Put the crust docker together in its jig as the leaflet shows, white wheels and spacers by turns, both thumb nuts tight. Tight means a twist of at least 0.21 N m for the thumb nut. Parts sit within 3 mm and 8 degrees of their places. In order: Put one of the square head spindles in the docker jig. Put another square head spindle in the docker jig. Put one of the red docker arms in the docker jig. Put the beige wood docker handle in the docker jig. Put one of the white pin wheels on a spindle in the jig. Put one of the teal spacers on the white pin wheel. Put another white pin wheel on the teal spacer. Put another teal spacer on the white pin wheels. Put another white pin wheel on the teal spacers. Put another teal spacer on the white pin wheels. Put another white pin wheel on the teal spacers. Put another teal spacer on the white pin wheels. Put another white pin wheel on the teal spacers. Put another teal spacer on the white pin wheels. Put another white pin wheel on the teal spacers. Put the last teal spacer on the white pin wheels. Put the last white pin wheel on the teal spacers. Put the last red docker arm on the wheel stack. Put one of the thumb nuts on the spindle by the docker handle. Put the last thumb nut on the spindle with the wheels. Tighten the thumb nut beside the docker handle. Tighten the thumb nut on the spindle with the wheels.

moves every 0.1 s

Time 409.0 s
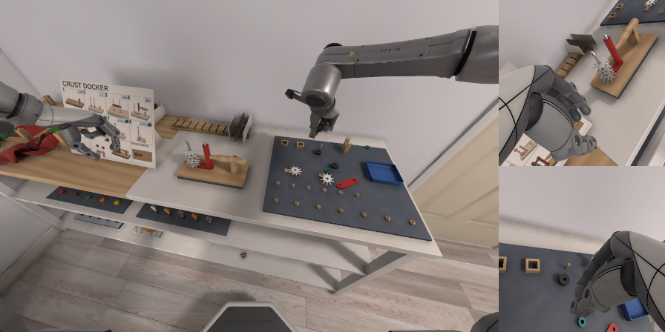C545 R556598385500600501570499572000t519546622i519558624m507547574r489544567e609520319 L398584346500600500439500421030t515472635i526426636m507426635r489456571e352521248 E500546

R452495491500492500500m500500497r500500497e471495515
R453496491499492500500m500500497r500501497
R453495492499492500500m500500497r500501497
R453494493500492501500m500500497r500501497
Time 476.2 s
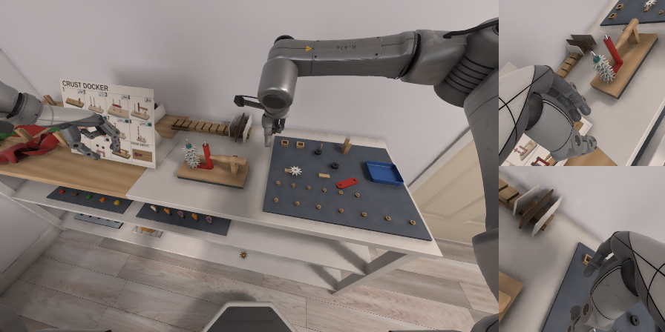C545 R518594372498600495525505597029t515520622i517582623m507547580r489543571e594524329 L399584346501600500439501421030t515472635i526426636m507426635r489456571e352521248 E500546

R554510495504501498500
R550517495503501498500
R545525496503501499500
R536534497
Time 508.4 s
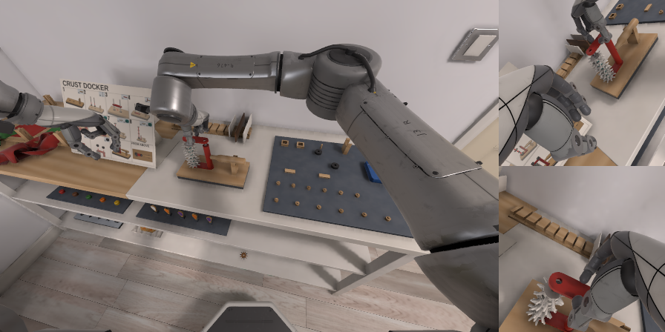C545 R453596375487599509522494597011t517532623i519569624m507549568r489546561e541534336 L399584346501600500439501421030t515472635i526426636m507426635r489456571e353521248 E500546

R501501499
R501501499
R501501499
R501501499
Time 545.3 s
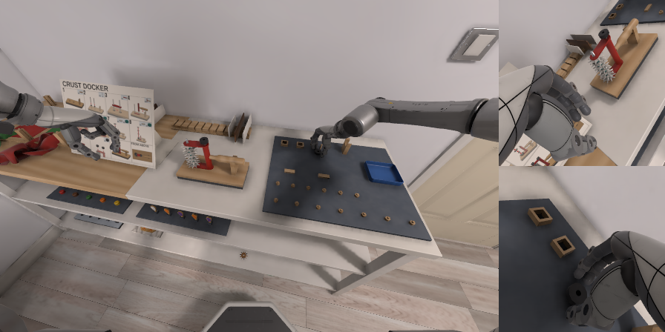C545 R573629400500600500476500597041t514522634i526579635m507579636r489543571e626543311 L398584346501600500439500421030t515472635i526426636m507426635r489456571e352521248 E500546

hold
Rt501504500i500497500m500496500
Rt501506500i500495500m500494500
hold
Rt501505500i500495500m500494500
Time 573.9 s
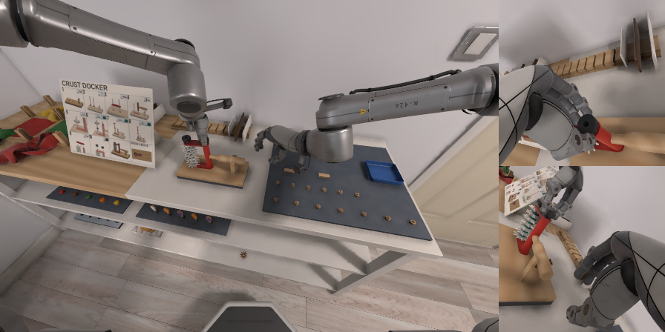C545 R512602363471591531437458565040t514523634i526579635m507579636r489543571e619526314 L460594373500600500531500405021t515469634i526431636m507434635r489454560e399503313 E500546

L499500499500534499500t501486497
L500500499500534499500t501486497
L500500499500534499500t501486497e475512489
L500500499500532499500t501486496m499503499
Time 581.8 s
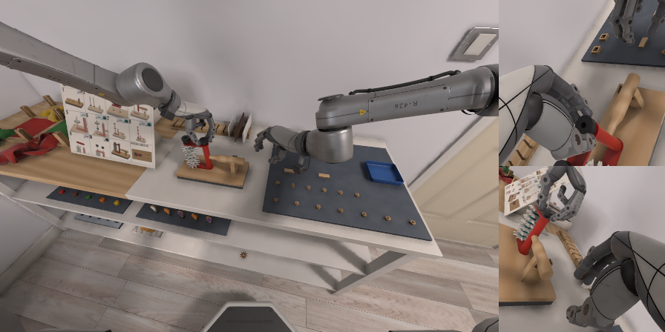C546 R512602363471591531437458565040t514523634i526579635m507579636r489543571e619526314 L461595373501600500428500431022t515470634i526432636m506431635r489456568e391498303 E500546

L500499499501507500500t501485496i498509497r500500497
L500499499500514500500t501485496r500500497
L500499499500521500500t501485496r500499497
L499499499500527500500t501485496r500499497
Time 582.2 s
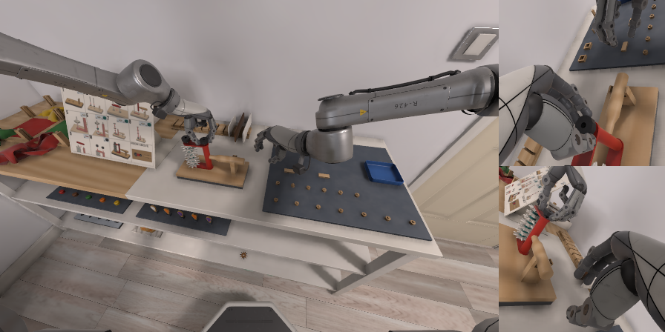C546 R512602363471591531437458565040t514523634i526579635m507579636r489543571e619526314 L461595373500600500414500450022t515470634i526432636m506432635r489456564e387505304 E500546

L499499499500533500500t501485496r500499497
L500499499500537500500t501485496
L501499500500539500500t501485496r500499498
L501499500499539500500t501485496
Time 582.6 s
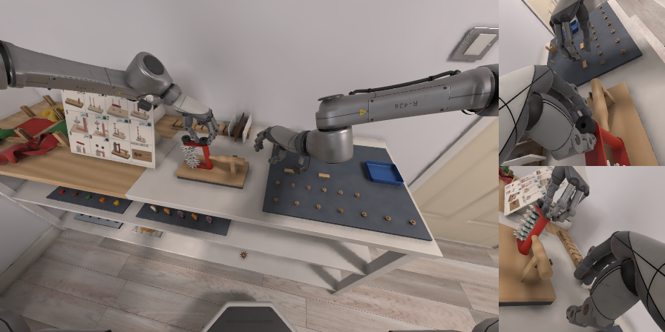C546 R512602363471591531437458565040t514523634i526579635m507579636r489543571e619526314 L460594373500600501400500501022t515470634i526432636m506432635r489455561e385517310 E500546

L501499499499538500500t501485496r500498499
L501499499500538500500t500485496e528514525
L501499499500539500500t500485496
L501499499500539501500t500485496
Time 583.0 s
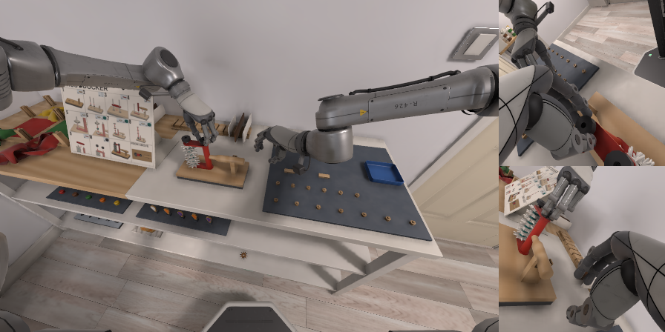C546 R512602363471591531437458565040t514523634i526579635m507579636r489543571e619526314 L460595373501600500416501554022t515470634i526432636m506432635r489453560e394523319 E500546

L502500499500539501500t500485496
L502500498500538501500t500485496
L501499498500539502500t500485496
L501499499500539502500t500485496
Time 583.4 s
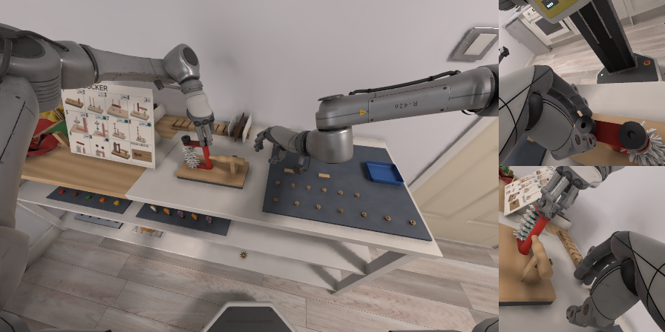C546 R512602363471591531437458565040t514523634i526579635m507579636r489543571e619526314 L461595373501600500457500590022t515470634i526432636m506432635r489453560e407527327 E500546

L501499499500539502500t500485496e539501514
L501499498500539502500t500485496
L501499498500539502500t500485496
L501499499500538501500t500485496m501506498
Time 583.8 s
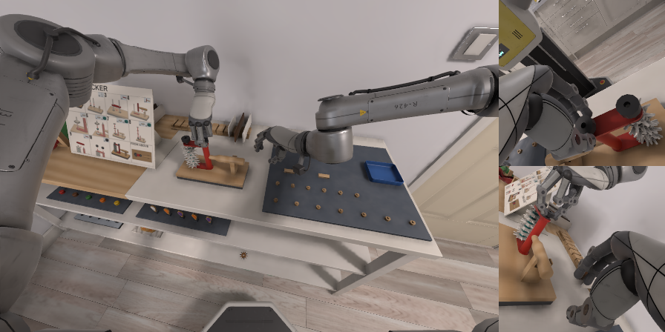C546 R512602363471591531437458565040t514523634i526579635m507579636r489543571e618526314 L461595373501600500511500599022t515470634i526432636m506432635r489453560e419526331 E500546

L501499499500538501500t500485496
L500499499501539501500t500485496
L500499498501539501500t499485496e518485499
L500499499501539501500t499485496
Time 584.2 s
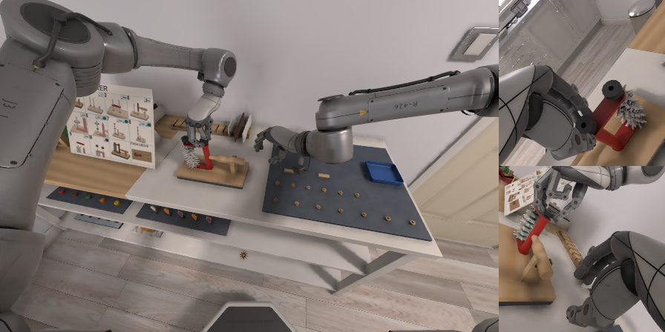C546 R512602363471591531437458565040t514523634i526579635m507579636r489543571e619526314 L461595373501600499561500579022t515470634i526432636m507432635r489453560e425521331 E500546

L501499499501539501500t499485496
L500499499501539501500t499485496
L500499499501539501500t499485496
L500499499501539501500t499485496
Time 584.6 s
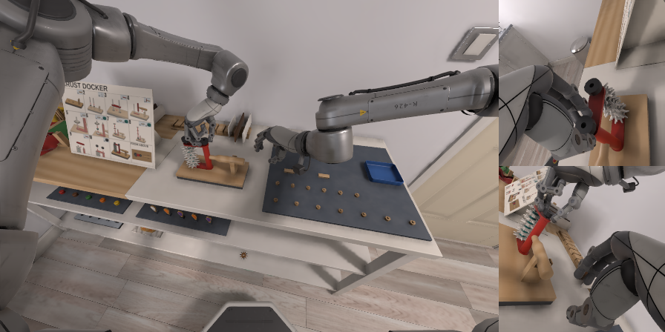C546 R512602363471591531437458565040t514523634i526579635m507579636r489543571e618526314 L461595373500600500594500534022t515470634i526432636m507432635r489453560e427514329 E500546

L500499499501539500500t499485496
L500499498501539500500t499485496e491484491
L500499498500538500500t499485496
L499499498500538500500t499485496
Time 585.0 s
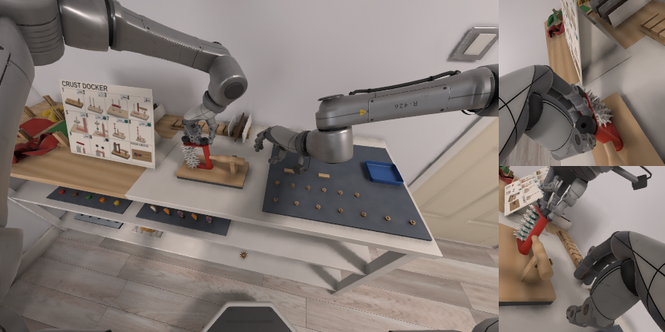C546 R512602363471591531437458565040t514523634i526579635m507579636r489543571e618526314 L461595373500600500598500479022t515470634i526432636m507432635r489453560e423507325 E500546

L499499499501538500500t499485496
L499499499501538500500t499485496
L499499498500538500500t499485496e475492487
L500499499500538499500t499485496
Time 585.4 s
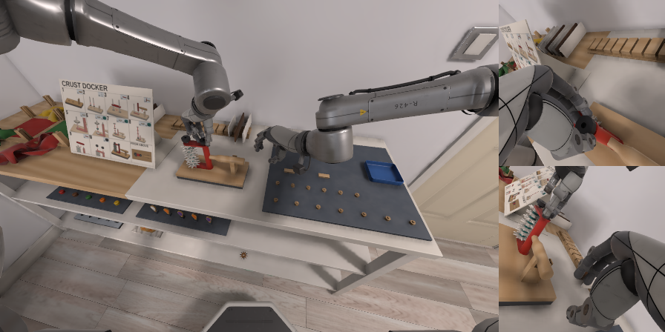C546 R512602363471591531437458565040t514523634i526579635m507579636r489543571e619526314 L461595373499600500571500430022t515470634i526432636m507432635r489453560e413503320 E500546

L500499499500538499500t499485496
L499500499501538499500t499485496
L498500499501538499500t499485496
L498500499500538499500t499485496e466507484
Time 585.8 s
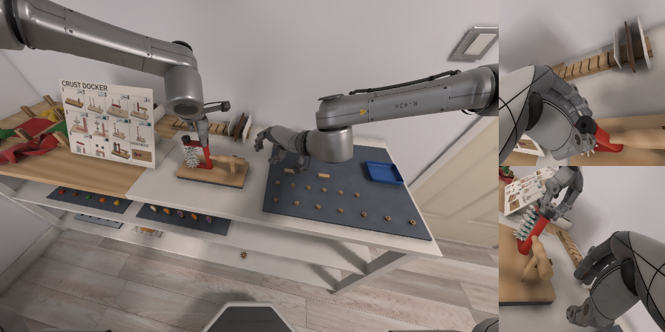C546 R512602363471591531437458565040t514523634i526579635m507579636r489543571e619526314 L461595373500600500523500403022t515470634i526432636m507432635r489453560e400503313 E500546

L499500499500538499500t499485496
L499500499500538499500t499485496
L499500498500538499500t499485496
L499500499500535499500t499485496
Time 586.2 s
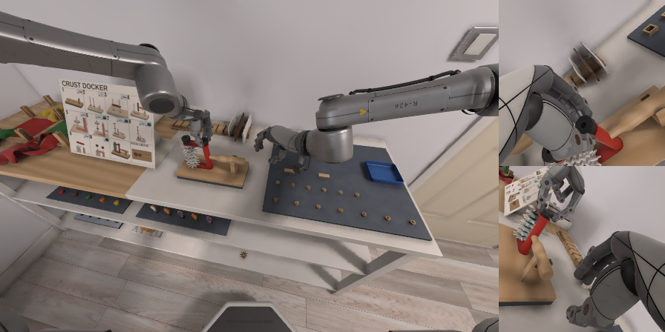C546 R512602363471591531437458565040t514523634i526579635m507579636r489543571e619526314 L461595373499600500468500405022t515470634i526432636m507432635r489453560e387508307 E500546

L499500500500530498500t499485496
L499500500500524498500t499485496
L499500500500518499500t499485496
L500500500499511499500t499485496
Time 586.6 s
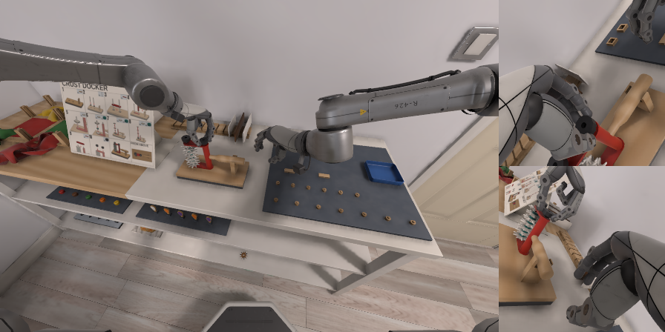C546 R512602363471591531437458565040t514523634i526579635m507579636r489543571e619526314 L461595373499600501441501419022t515470634i526432636m507432635r489453560e380515304 E500546

Lt499485496
L500500499t499485496
Lt499485496
Lt499485496
Lt499492498i499504499m500503499
Lt500499500i500501500m500501500
Lt500501500i500499500m500499500
hold
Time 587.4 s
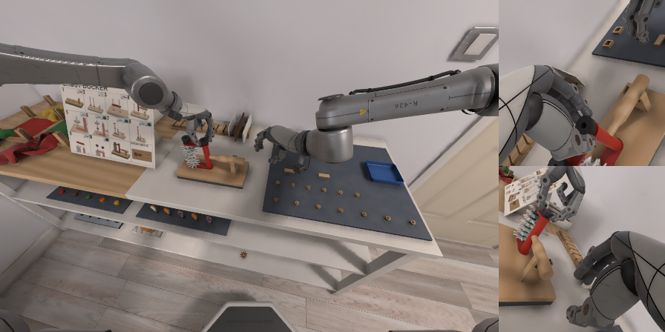C546 R512602363471591531437458565040t514523634i526579635m507579636r489543571e619526314 L461595373500600500438500421025t515472635i526431636m507430635r489453560e379517304 E500546

Lt500501500i500499500m500499500
Li500499500m500498500
L500499499t499505500i500494500m500494500
Lt499507499i499489499m500491499r500502505
Lt499506500i499492500m500493500
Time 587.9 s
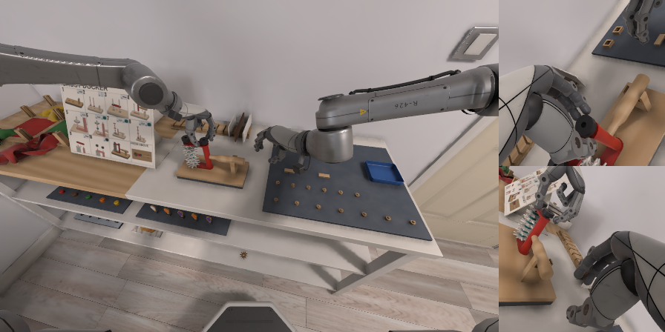C546 R512602363471591531437458565040t514523634i526579635m507579636r489543571e619526314 L460595373500600500438500421038t514477634i526423635m507423635r489454563e379517304 E500546

Lt500502500r500501506
Lr500501506
Lr500501505
L501499499500497500500r500502504e505494502
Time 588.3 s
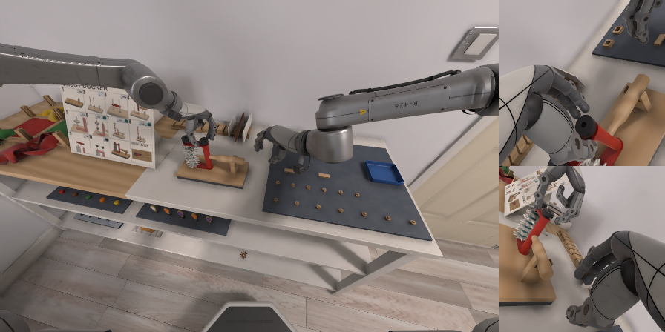C546 R512602363471591531437458565040t514523634i526579635m507579636r489543571e619526314 L460595373501600500439500421041t514478634i525421636m507421635r489456570e379517304 E500546

L501498499500490500500r500501502
L501497498500482500500
L501497498500474501500
L500497498500465501500
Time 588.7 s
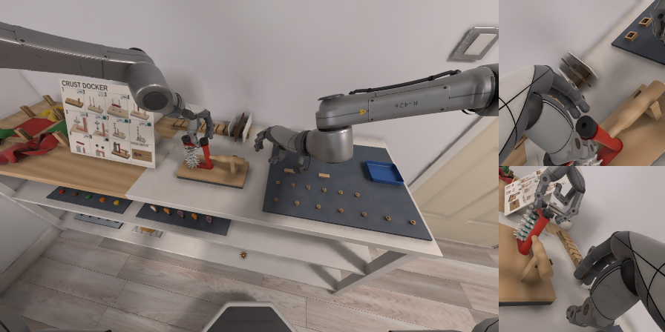C546 R512602363471591531437458565040t514523634i526579635m507579636r489543571e619526314 L461594373501600500465500406040t514478634i525421636m507421635r489457571e384509305 E500546

L500497499500457501500
L501497499500452501500
L501498499500450501500
L501498499500449502500e549490524
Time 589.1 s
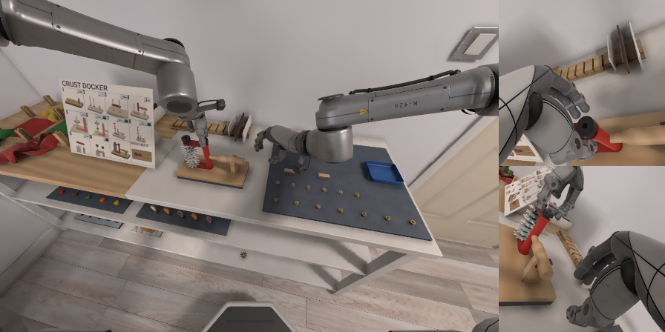C546 R512602363471591531437458565040t514523634i526579635m507579636r489543571e618526314 L460594373502600500532499405040t514478634i525421636m507421635r489457571e398502311 E500546

L500499499500449502500
L501499499500450502500
L501500498500450502500e544507520
L500500498499450501500
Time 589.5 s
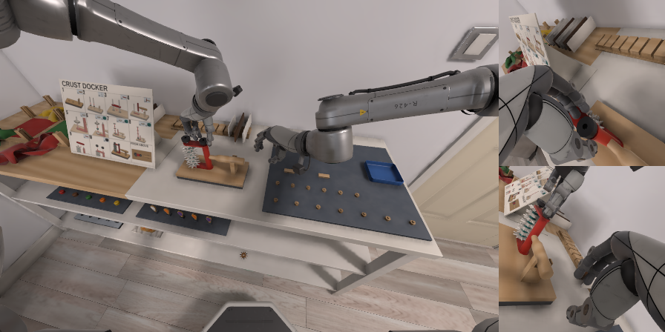C546 R512602363471591531437458565040t514523634i526579635m507579636r489543571e618526314 L460593373501600501587500451040t514478634i525421636m507421635r489457571e415501320 E500546

L500500498499450501500
L500500499499450501500
L500500499499450500500e524521516
L500500499499450500500
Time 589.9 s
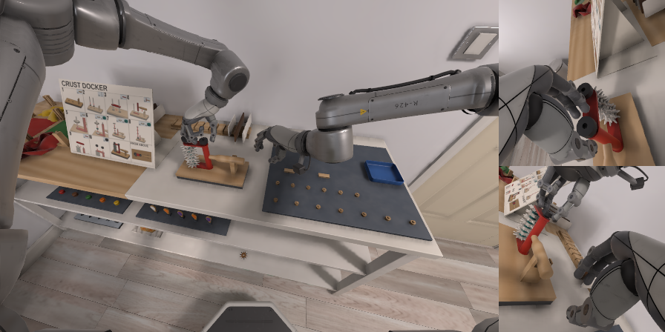C546 R512602363471591531437458565040t514523634i526579635m507579636r489543571e618526314 L461593373500600501598500521040t514478634i525421636m507421635r489457571e426508326 E500546

L500500498499450500500
L499500498499451500500
L499500499500451499500
L499500499500450499500
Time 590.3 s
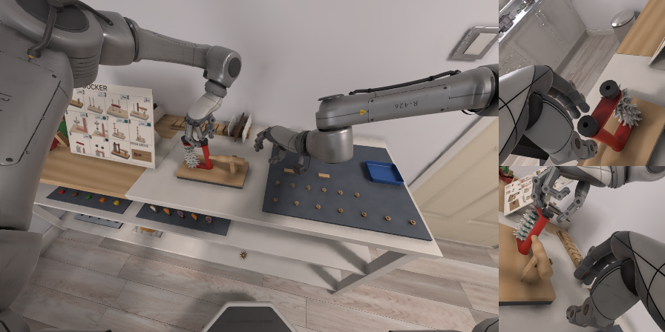C546 R512602363471591531437458565040t514523634i526579635m507579636r489543571e618526314 L461593373500600501560500580040t514478634i525421636m507421635r489457571e428517330 E500546

L499500499499450499500
L499500499499450499500e483518502
L499500499500450499500
L499500498500450499500
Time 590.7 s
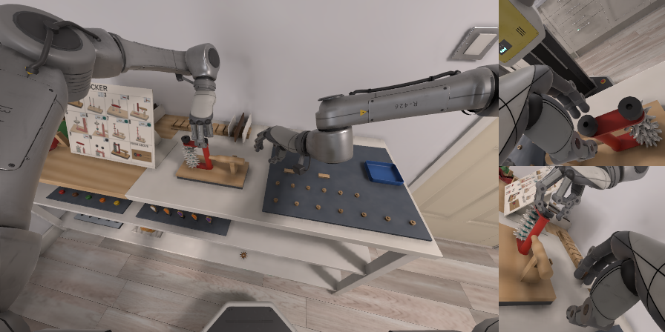C546 R512602363471591531437458565040t514523634i526579635m507579636r489543571e618526314 L461594373499600500492500600040t514478634i525421636m507421635r489457571e420523330 E500546

L499499498500450498500
L498499499500450498500e461501487
L498499499500450498500
L499499498500450498500
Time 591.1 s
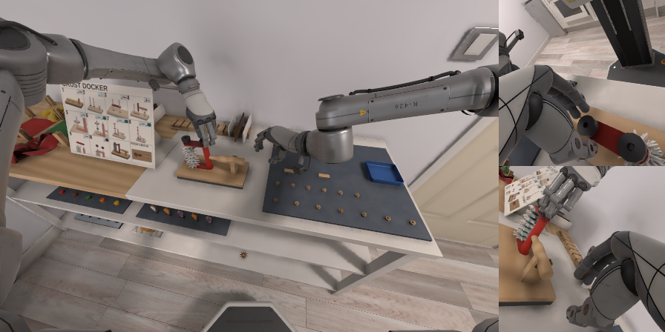C546 R512602363471591531437458565040t514523634i526579635m507579636r489543571e619526314 L461594373499600500428499569040t514478634i525421636m507421635r489457571e405523325 E500546

L500499498501450498500
L500498498501450499500e464487473
L499498499501450499500
L500499499501450498500
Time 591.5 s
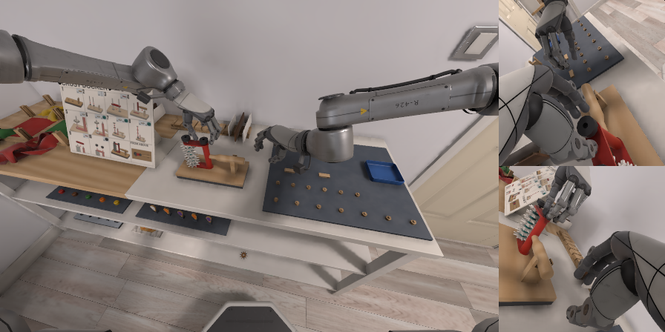C546 R512601363471591531437458565040t514523634i526579635m507579636r489543571e619526314 L461593373499600499400499504040t514478634i525421636m507421635r489457571e390516314 E500546

L500500498501450498500
L500500498501454499500
L500499498501460499500
L501500499502468499500
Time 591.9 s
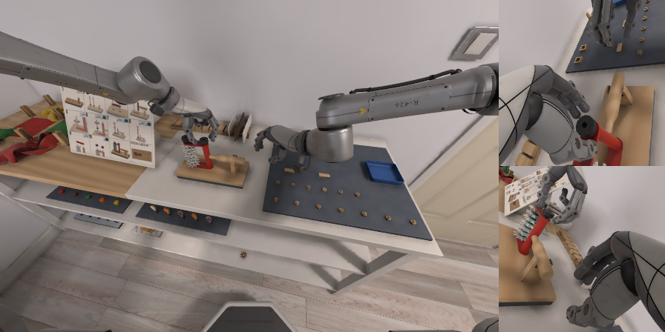C545 R512602363471591531437458565040t514523634i526579635m507579636r489543571e619526314 L460594373500600499417500445040t514478634i525421636m507421635r489457571e387505305 E500546

L501501499501477500500
L500500499501485500500
hold
hold
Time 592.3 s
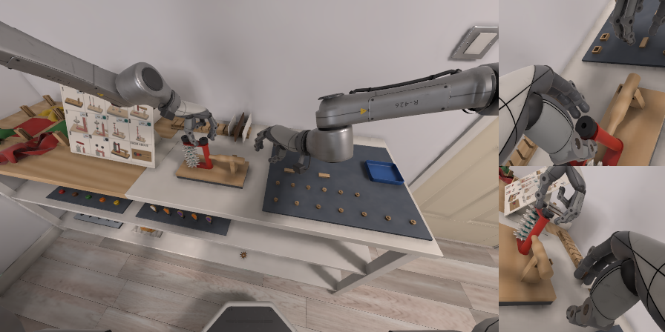C546 R512602363471591531437458565040t514523634i526579635m507579636r489543571e618526314 L460594373501600500428501430040t514478634i525421636m507421635r489457571e392497303 E500546

hold
hold
Lt501496500i500505500m500504500
Lt501494500i500506500m500505500
Li500506500m500505500
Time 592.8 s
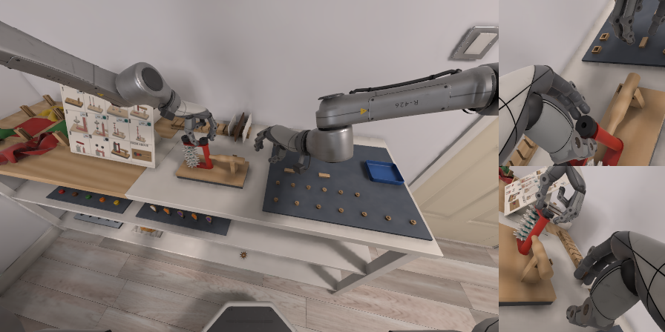C546 R512602363471591531437458565040t514523634i526579635m507579636r489543571e619526314 L461594373501600500428501431034t514475634i525425636m507424635r489457571e392497303 E500546

Lt501495500i500507500m500505500
Lt501495500i500506500m500505500
Li500507500m500505500
Lt500500499i500502500m500505500
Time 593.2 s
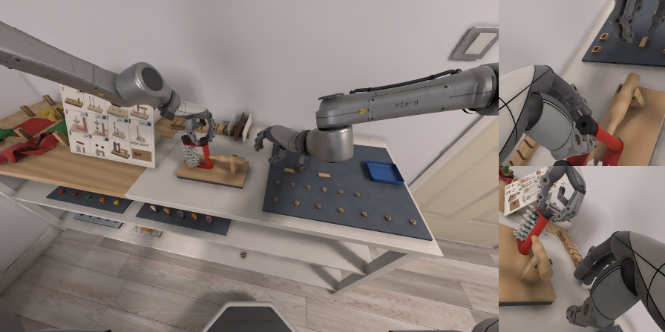C546 R512602363471591531437458565040t514523634i526579635m507579636r489543571e619526314 L461594373501600500428501431025t515471635i526431636m507430636r489457571e392497303 E500546

Lt500496499i500504499m499502499
Lt501490497i499505498m499503498r500500498
Lt502484497i499507498m499504498r500500497
L500499498500503500500t501485496r500500497
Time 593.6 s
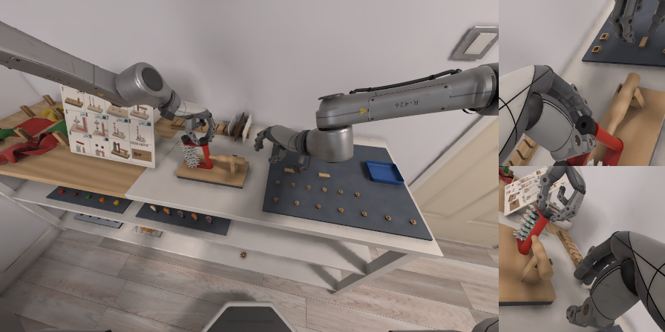C546 R512602363471591531437458565040t514523634i526579635m507579636r489543571e619526314 L461594373501600500428501431023t515470634i526431636m506431635r489457569e392497303 E500546

L500499498500508500500t501486497i499508498r500500497
L500499499500514500500t501487497i499509497m500505498r500500497
L500500499500520500500t501487497r500500497e482531508
L500499500500527500500t501486496i498509497m500506498r500499497
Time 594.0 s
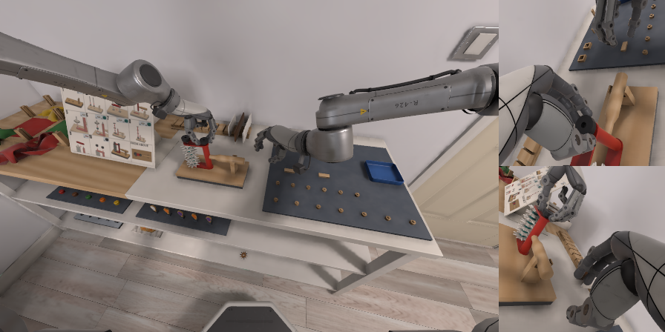C546 R512602363471591531437458565040t514523634i526579635m507579636r489543571e619526314 L461595373500600500414500450022t515470634i526432636m506431635r489457565e387505305 E500546

L499499500500533500500t501485496r500499497
L500499499500537499500t501485496r500499497
L501499499500538499500t501485496r500499497
L501499499500539500500t501485496
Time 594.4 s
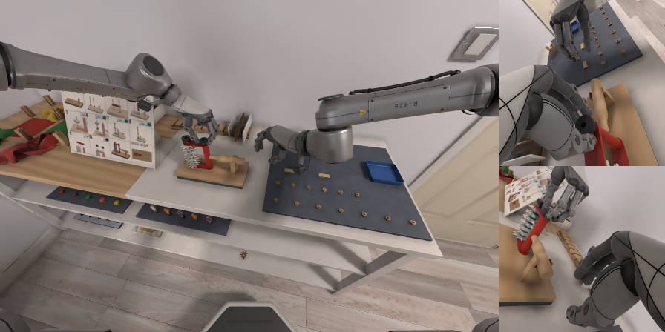C546 R512602363471591531437458565040t514523634i526579635m507579636r489543571e619526314 L461595373501600500400501500022t515470634i526431636m506431635r489455562e385518310 E500546

L501499499500539500500t501485496r500499498
L501499499499539500500t501485496r500498499
L501500499499538501500t501485496
L502500499500538501500t500485496e537509525
